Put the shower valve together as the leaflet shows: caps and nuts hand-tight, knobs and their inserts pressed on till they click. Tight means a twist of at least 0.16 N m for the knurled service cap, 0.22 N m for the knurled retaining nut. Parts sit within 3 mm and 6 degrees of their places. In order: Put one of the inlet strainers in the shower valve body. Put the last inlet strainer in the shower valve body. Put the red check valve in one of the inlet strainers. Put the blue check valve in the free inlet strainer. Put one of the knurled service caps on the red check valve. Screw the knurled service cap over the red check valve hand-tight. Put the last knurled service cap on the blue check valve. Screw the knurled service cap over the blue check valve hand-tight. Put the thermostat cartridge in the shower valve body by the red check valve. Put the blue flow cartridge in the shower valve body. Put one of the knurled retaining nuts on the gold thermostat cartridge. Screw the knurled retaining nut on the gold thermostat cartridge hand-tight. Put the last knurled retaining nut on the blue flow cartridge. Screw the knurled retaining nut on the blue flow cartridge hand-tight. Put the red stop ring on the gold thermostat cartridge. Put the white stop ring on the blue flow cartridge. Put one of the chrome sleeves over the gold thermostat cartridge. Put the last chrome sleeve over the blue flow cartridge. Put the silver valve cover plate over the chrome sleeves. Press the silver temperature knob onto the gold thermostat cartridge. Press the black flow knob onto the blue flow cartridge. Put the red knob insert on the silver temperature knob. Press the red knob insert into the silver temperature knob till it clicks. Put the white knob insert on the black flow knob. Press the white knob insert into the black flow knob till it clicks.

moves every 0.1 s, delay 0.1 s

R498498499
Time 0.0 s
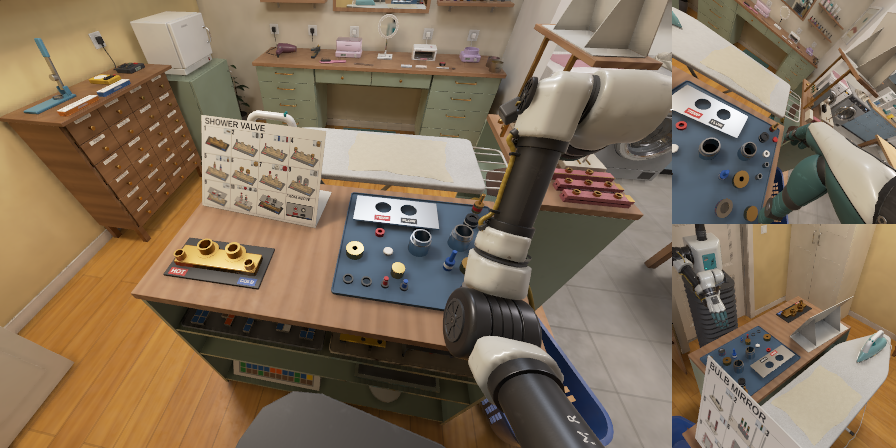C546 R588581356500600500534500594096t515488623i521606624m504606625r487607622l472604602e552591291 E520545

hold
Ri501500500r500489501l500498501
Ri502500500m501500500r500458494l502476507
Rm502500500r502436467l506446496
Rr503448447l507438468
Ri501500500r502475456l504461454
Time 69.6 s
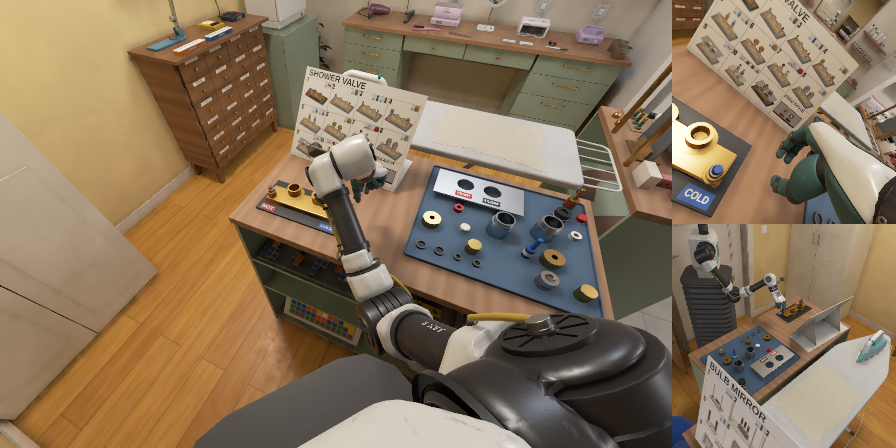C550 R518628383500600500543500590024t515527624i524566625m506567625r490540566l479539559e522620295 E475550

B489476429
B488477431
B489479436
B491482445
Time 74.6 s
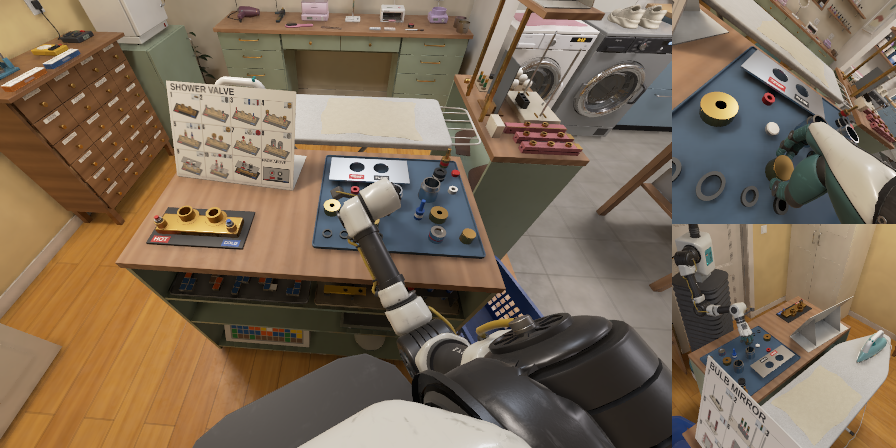C550 R528651379500600500525500597029t515525624i524568625m506569625r490540565l478539558e543628282 E475550

Rr500500497l501501497
Rt502521494r500500497
Ri499490497l500500498
Rr500500497l500500498
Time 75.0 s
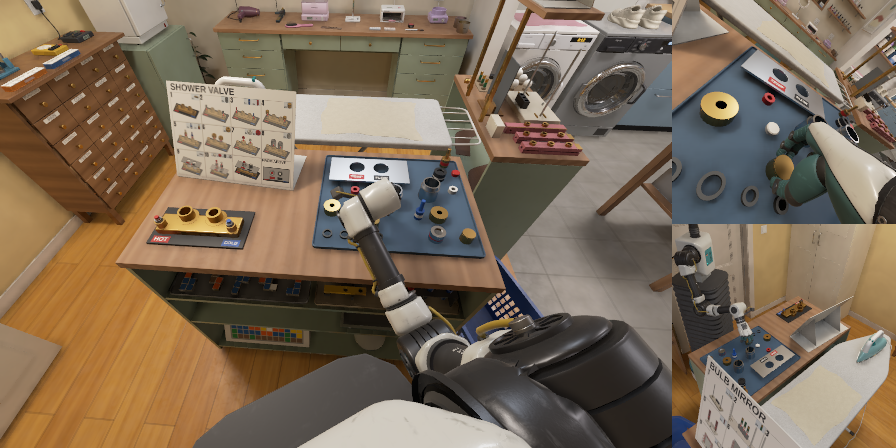C550 R528651379500600500525500597028t515525624i523568625m506569625r490540561l479540555e543628282 E475550

R500494499
R500485499r500501497l500501498
R499473499
R499463499
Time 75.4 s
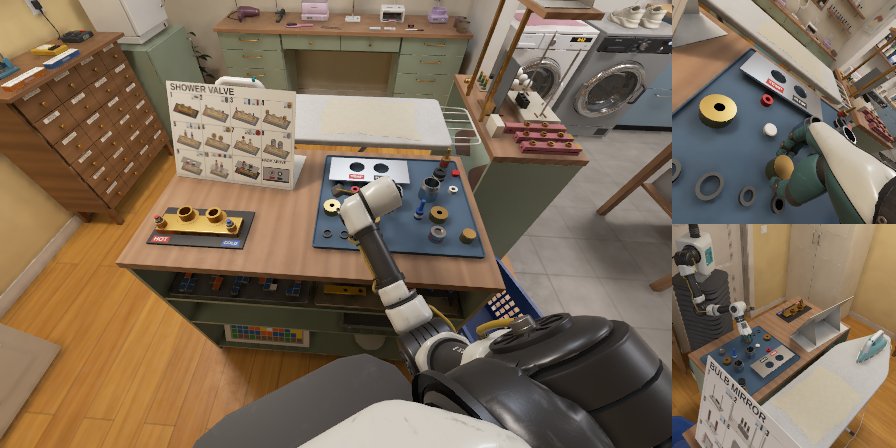C550 R528647379500600500525500597028t515525624i524568625m506569625r490541558l479540552e543627284 E475550

R499456499t502522493m500487495r499501498l500501499
R499455499t502525492i499489497m499486495
R499463499t502528490i498487496m499485494l500501499
R500473499t503530489i498486496m499484494r500502499
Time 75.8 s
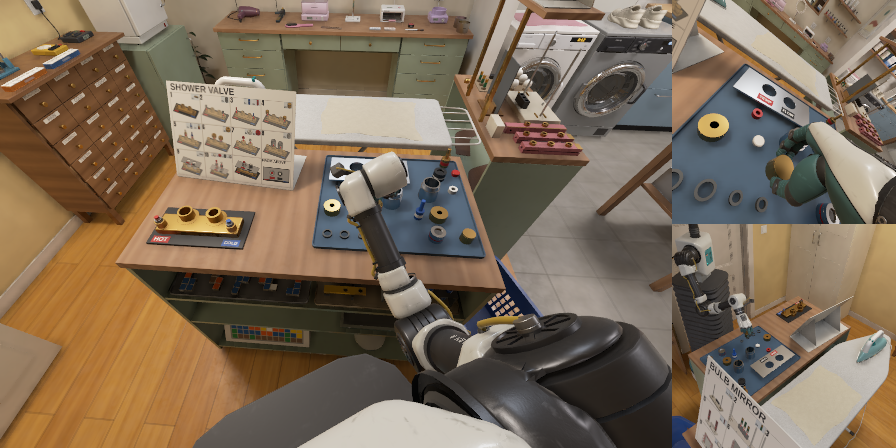C550 R528631379500600500525500597027t515526624i524567625m506569625r490542556l478542551e542624290 E475550

R500482499
hold
hold
hold
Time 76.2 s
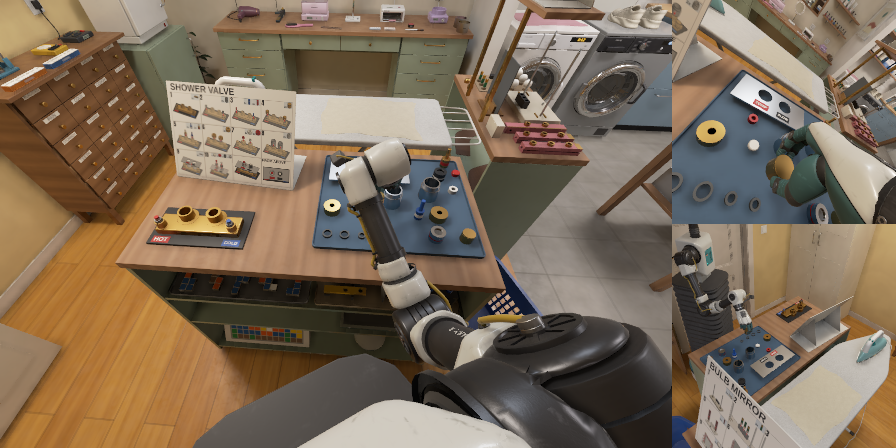C550 R528627379500600500525500597027t515526624i524568625m506569625r490543556l478542551e541623292 E475550

hold
B501501506
B504502516
B507504527
B509505538
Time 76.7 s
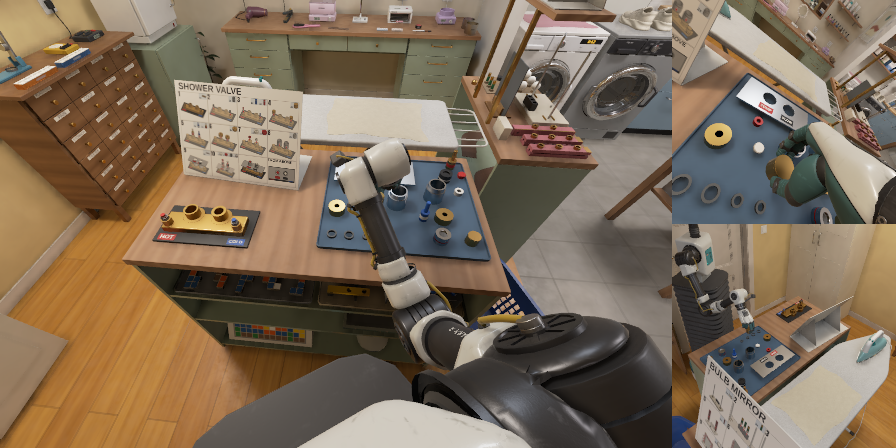C550 R528627379500600500525500597027t515526624i524568625m506569625r490543556l478542551e540623293 E475550

B511507549
B513508557
Rt502529490 B515509564
B516510570
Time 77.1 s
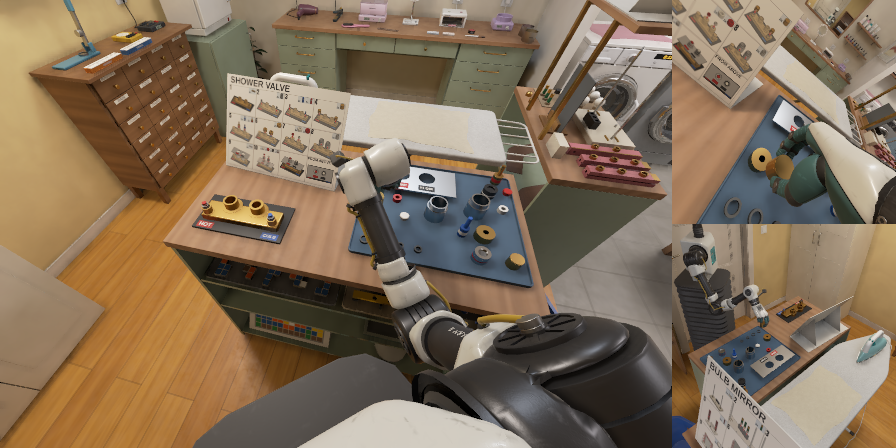C550 R528627379500600500525500597027t515526624i524568625m506569625r490543556l478542551e541623292 E475550

B517511576
B518511578
B518512579
B518512579
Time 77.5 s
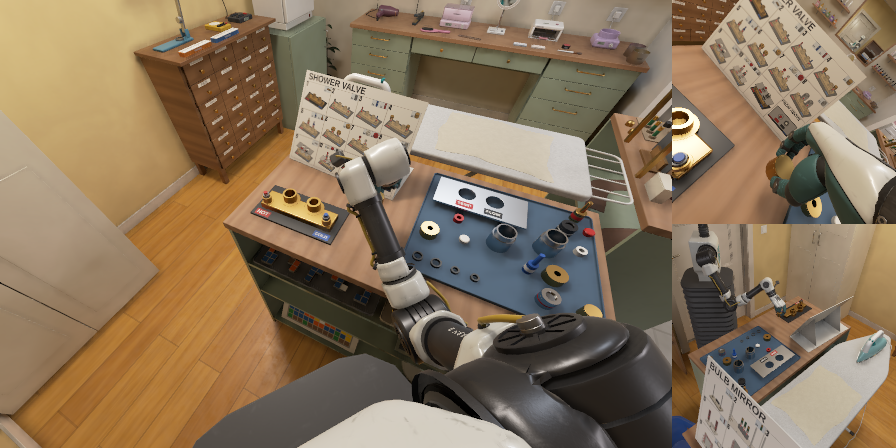C550 R528627379500600500525500597027t515526624i524568625m506569625r490543556l478542551e543623290 E475550

B517511575
B516510570
B515510566
B514508559
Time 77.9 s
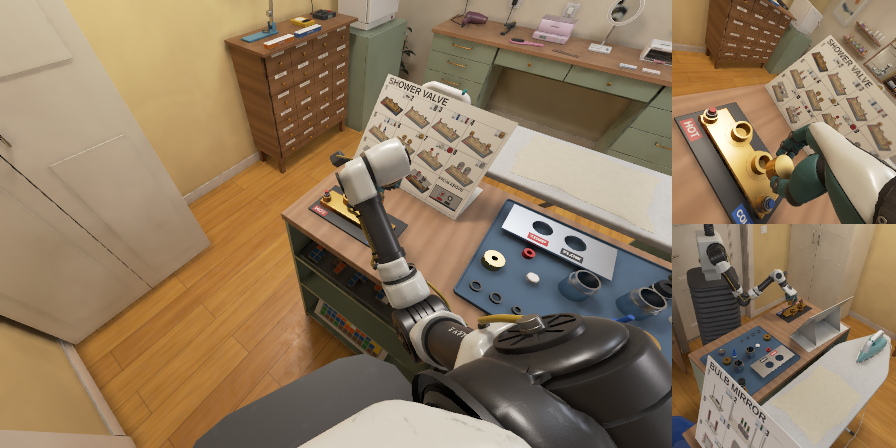C550 R528627379500600500525500597027t515526624i524568625m506569625r490543556l478542551e541623292 E475550

B512507549
B509506540
B506504529
B504502518
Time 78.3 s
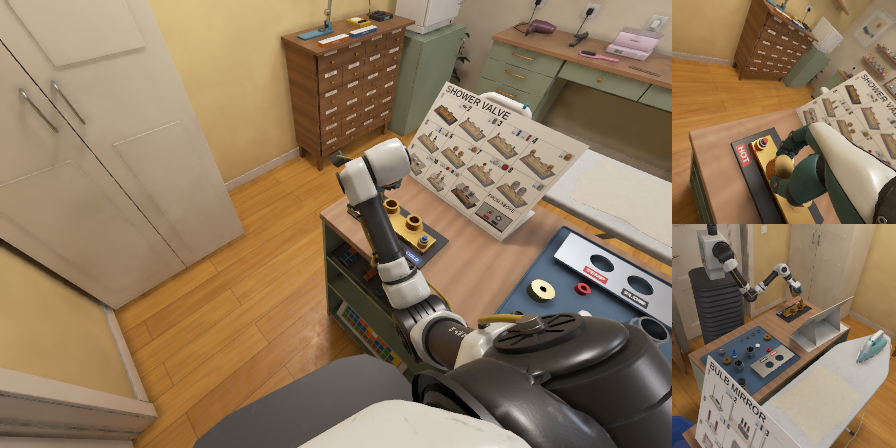C550 R528627379500600500525500597027t515526624i524568625m506569625r490543556l478542551e542623292 E475550

hold
R500498499
hold
hold
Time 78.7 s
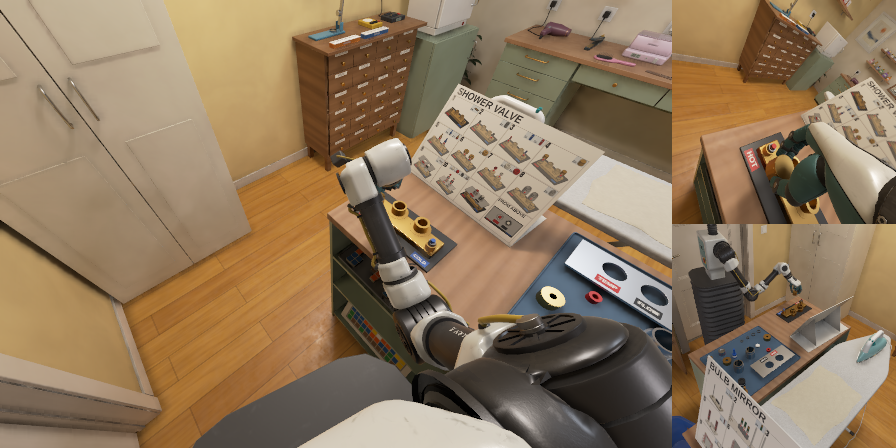C550 R528627379500600500525500597027t515526624i524568625m506569625r490543556l478542551e541623292 E475550

hold
R501498511500497500500
R503498523500493500500
R505500535500490500500
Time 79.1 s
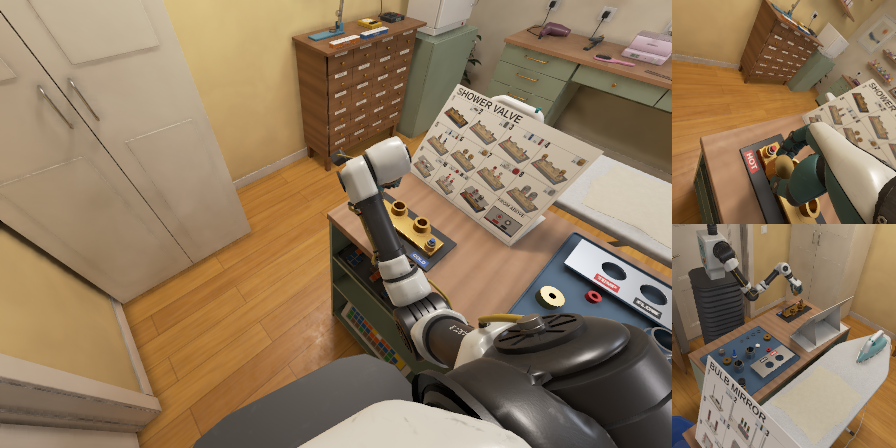C550 R529627385500600500519500598027t515526624i524568625m506569625r490543556l478542551e543622295 E475550

R505503538500489500500
R504508528501492500500
R501512514501496500500
R499511503
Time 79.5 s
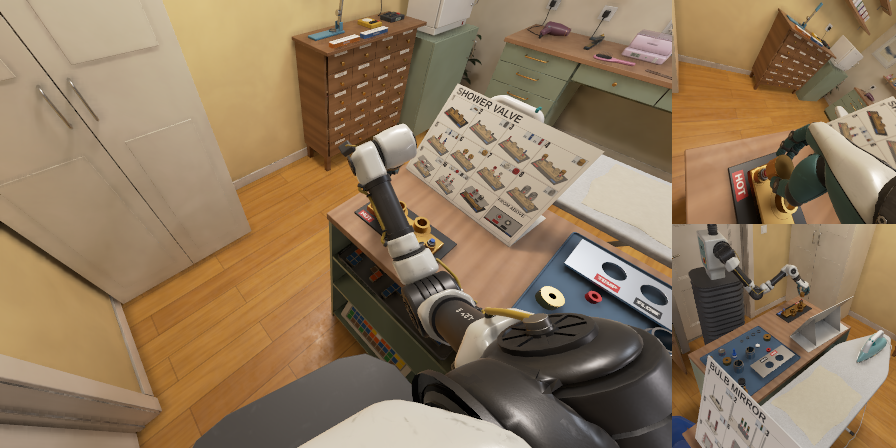C550 R530631395500600499510501599027t515526624i524568625m506569625r490543556l478542551e546618301 E475550

R499505499
R500501498
hold
R500499499
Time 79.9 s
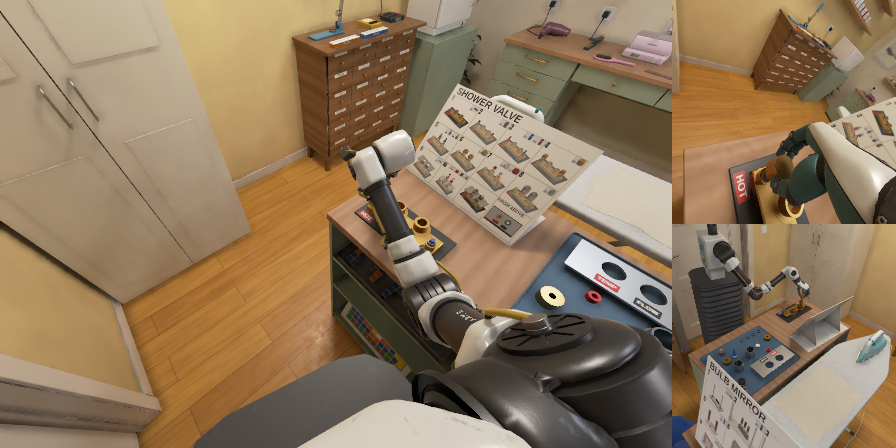C550 R530633395500600500510500599027t515526624i524568625m506569625r490543556l478542551e546618300 E475550

hold
hold
hold
R499504497
R499510495
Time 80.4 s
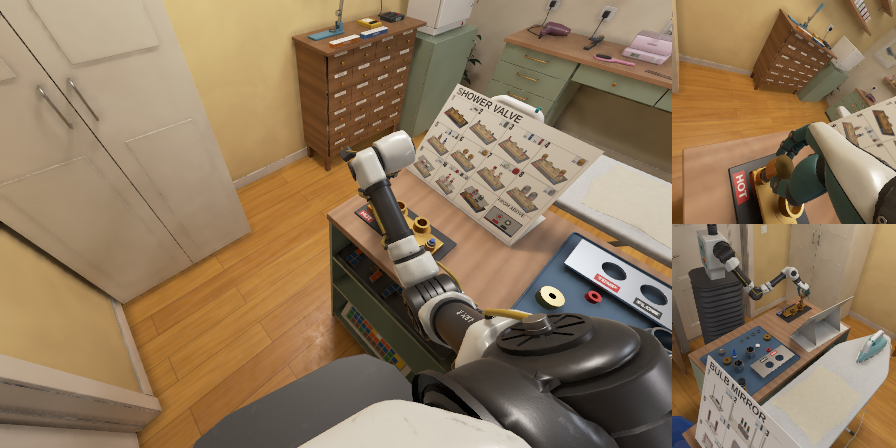C550 R530633395500600500510500599027t515526624i524568625m506569625r490543556l478542551e546618300 E475550

R499515495t501529490
R500514497501500500500
R500512499
R500508499
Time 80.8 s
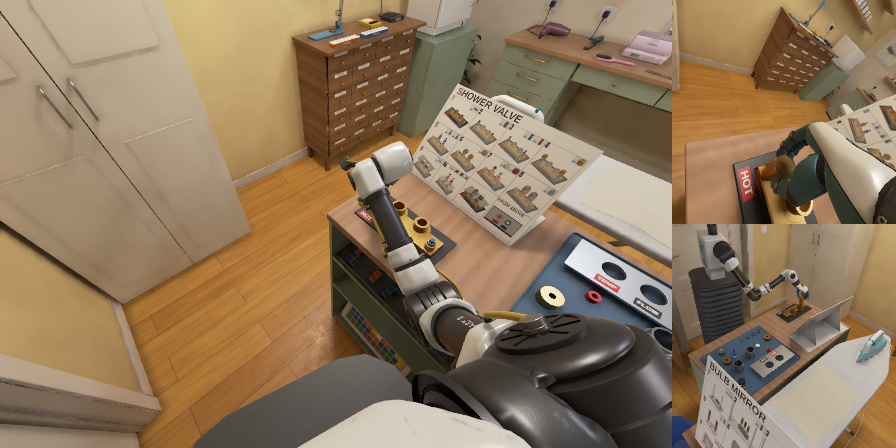C550 R530640394500600500510500599027t514526624i524567625m506569625r490543556l478542551e546620297 E475550

hold
hold
R500499499
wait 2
R500499499500521500500
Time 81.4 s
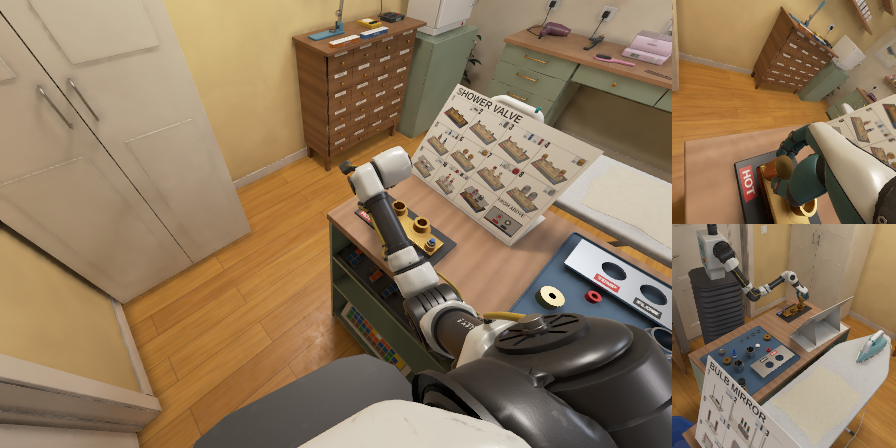C550 R530641394500600501510499599027t514526624i524567625m506569625r490543556l478542551e547621297 E475550

R500499500500542500500
R499499500500555500500
R499499499500556500500t504529489
R499499499499555500500
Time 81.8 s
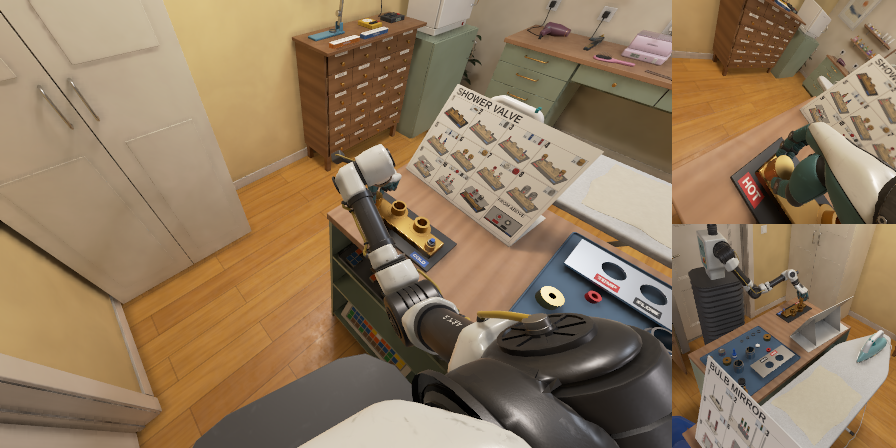C550 R530641395499600501560500580027t513526624i524567625m506569625r490543556l478542551e532618301 E475550

R500499499499556500500
R499499499499556500500
R499499498500554499500
R499499498500546499500
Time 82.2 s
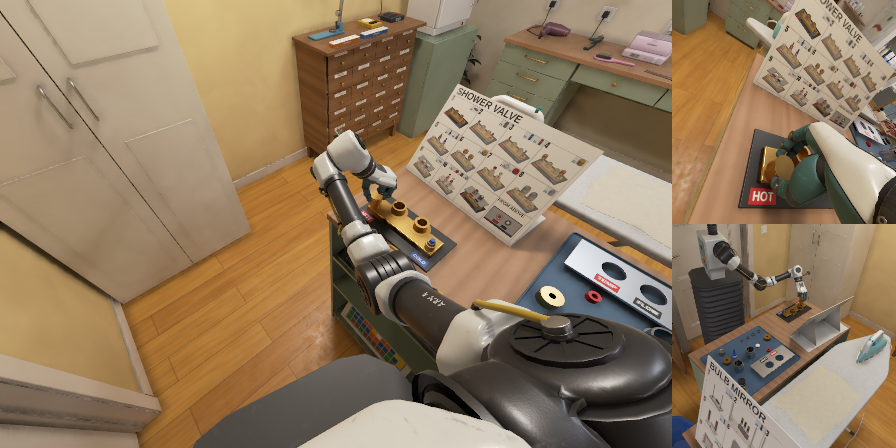C550 R531641395500600500598500518027t514526624i524567625m506569625r490543556l478542551e521604314 E475550

R499499498500538500500
R499499499500533501500
R499498498500525501500
R499498498500514501500
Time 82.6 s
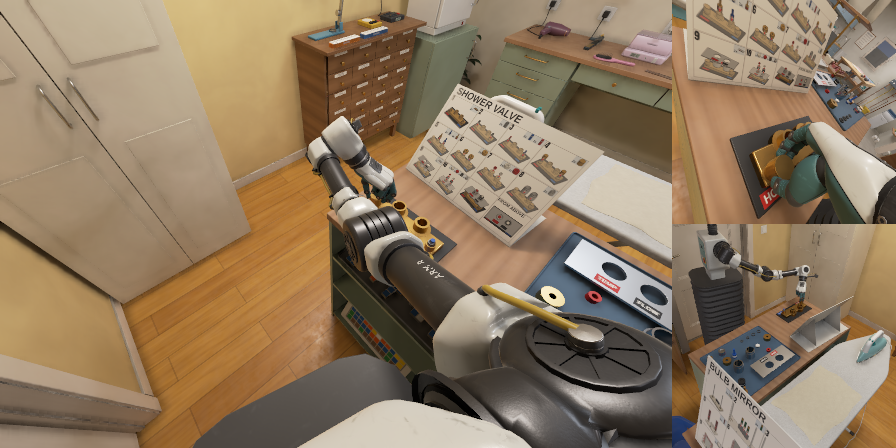C550 R531641395501600500594499467027t514526624i524567625m506569625r490543556l478542551e517588324 E475550

hold
hold
hold
R498499498t501515496i499493498m500492497
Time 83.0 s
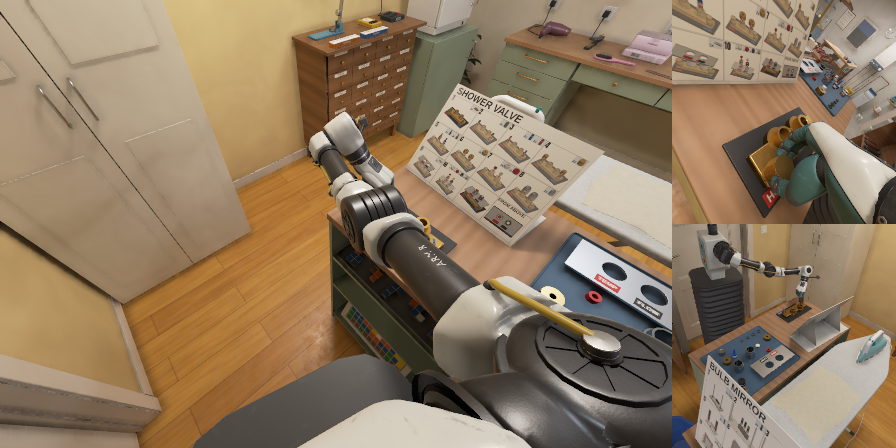C550 R531641394501600500591499459027t515526624i524567625m506569625r490543556l478542551e516586325 E475550

R498499498500498501500t499500500i500499500m500499500
R498499497t500498500i500502500m500502500
R499499497500496501500t500496500i500504500m500504500
R499499498500485501500t500491500i500509500m500508500r500499502l500499501
R499499499501473500500t500491500i499509500m500508500r500496504l500500503
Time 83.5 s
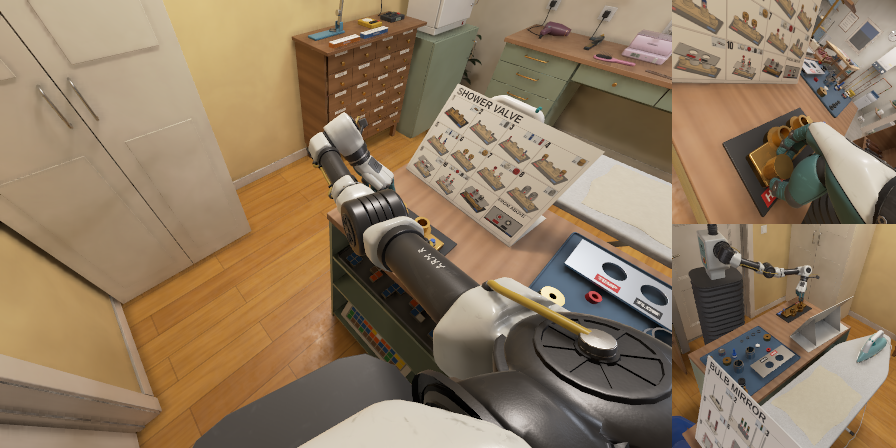C550 R531641394500600500594500467037t515521624i524572625m506574626r490543556l478542551e517590323 E475550

R500499498501467500500t500495500i499505500m500504500r500499505l501498504
R500498498501461500500i500501500r500499503l501498506
R500498499500452500500m500499500r500501504
R500499498500444500500r500500503l500499504
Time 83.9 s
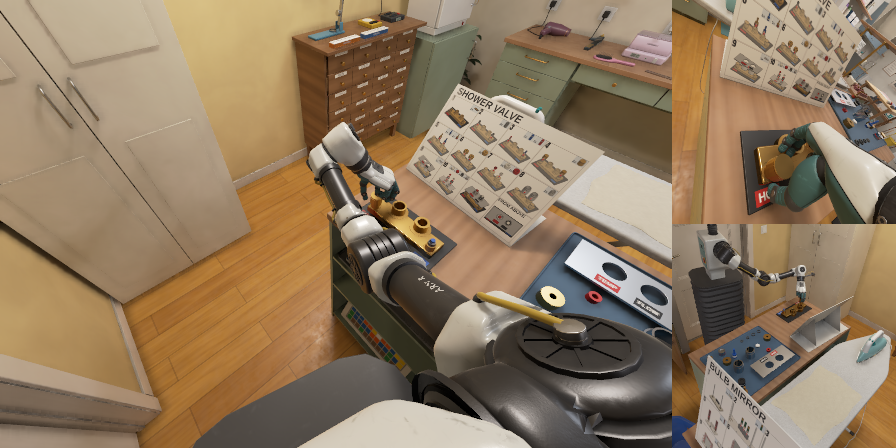C550 R531641394499600500598501520046t515516624i524578625m506578626r490541561l479539557e522607311 E475550

R500498498500441500500r500501503
R500498498501440500500r500500502
R500498499501439500500
R500498499501440500500r500499501
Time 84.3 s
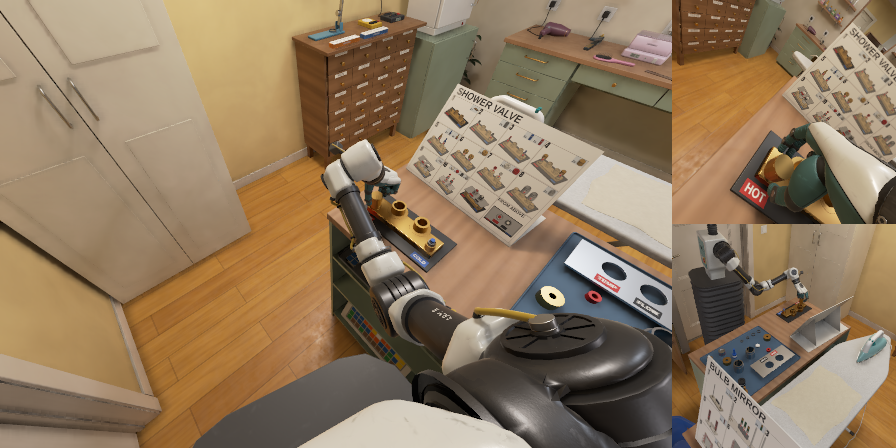C550 R531641394500600500554500584046t515516624i524577625m506577626r490541564l478539559e535619299 E475550

R500498499501439500500r500499501
R499498499500439500500
R499498499500441500500r500499501
R499498499500441501500r500500501
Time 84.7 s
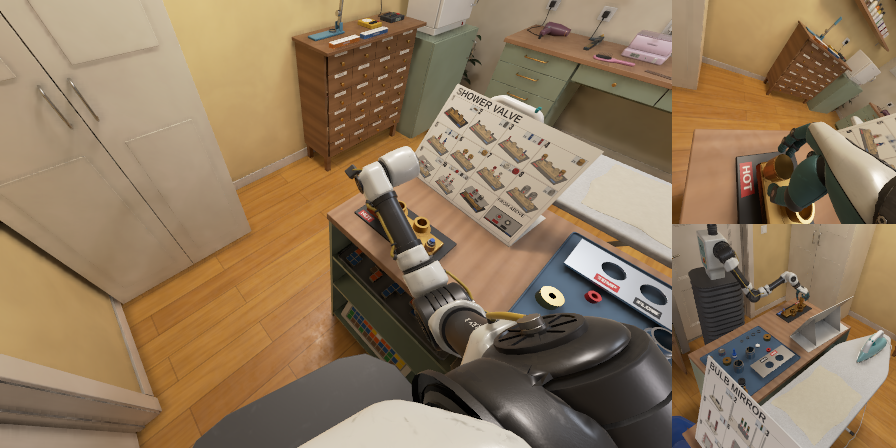C550 R530642394501600500475500597046t515516624i524577625m506577626r490540565l478539559e555619298 E475550

R500498499500443501500
R500497499499444501500
R500497500499445501500
R500497500499446502500t500504500i500495500m500495500
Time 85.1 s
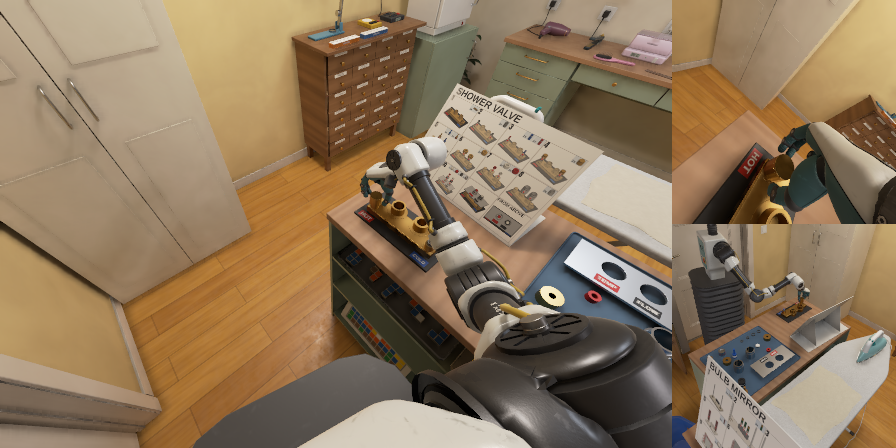C550 R530642394502600501411501545046t515516624i524577625m506577626r490540566l478539559e564609306 E475550

R499497499500462502500t500512500i500488500m500487500
R499496499500482501500i500488500
Rt500511500i500493500m500494499
R500497498500499500500t500503499m500498499
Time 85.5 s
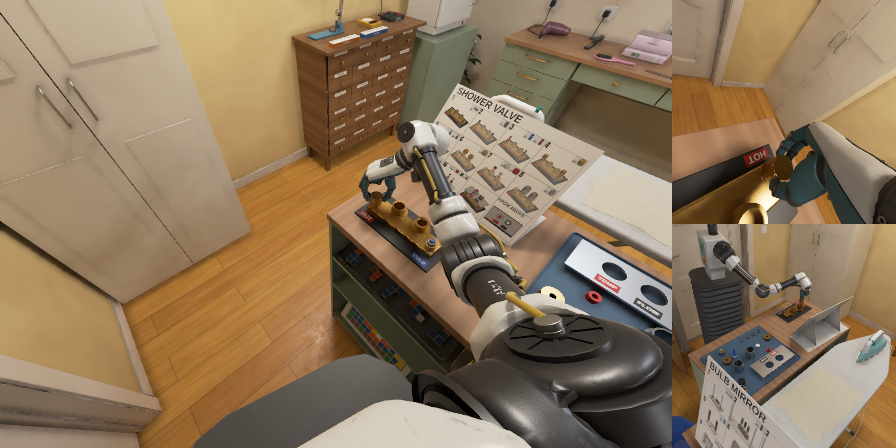C550 R531641394500600501402500521030t515523625i524568626m506568626r490540566l478539559e561603313 E475550

Rt501514496i498492497m500492496r500500498l501501499
R500498499500501500500t502525491i498486495m500486494r500500497l501500497
R500498499500517500500t503530490i497484495m500484494
R500498499500537500500t503530490i498483495r500500497l501500497
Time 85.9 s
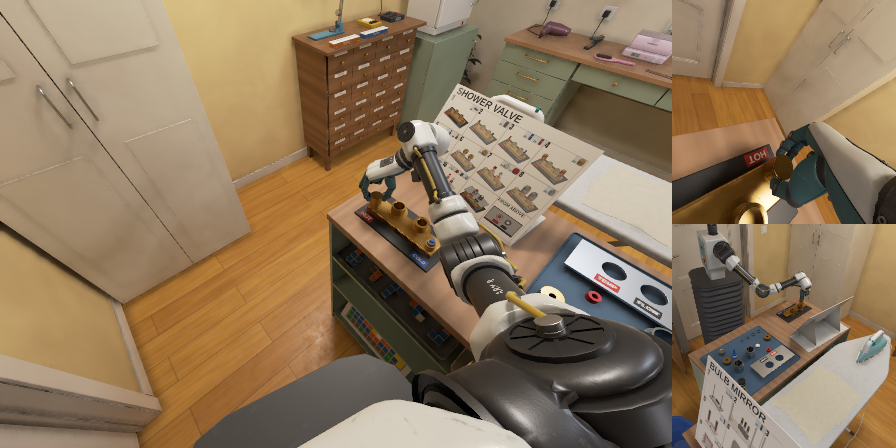C550 R531642394500600500404500527027t515524624i524567625m506566625r490540564l479539557e562604312 E475550

R500498498500551500500r500500497
R499498498500553500500m499485494l501501498
R499498498500555500500r500500497l500500498
R499498498500557500500
